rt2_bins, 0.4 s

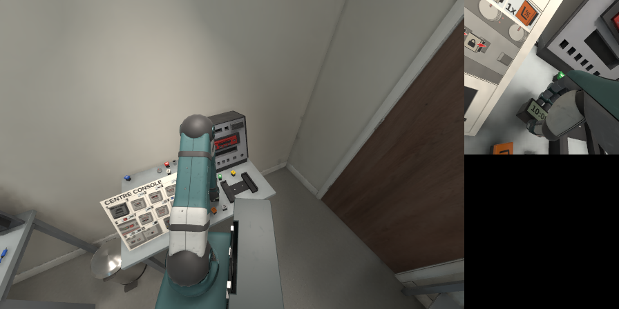R 82 -389 60, -8 6 -100, 13 -99 -7, 25, tips 15 26 124, 21 66 125, 4 66 125. Base. Head -86 45. Camera -55 91 902, 4 -71 -70, -100 -6 0

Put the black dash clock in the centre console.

0 128 129 146 128 128 128 228 128 128 128 128 127 128 128 127 128 128 128 128 128 128
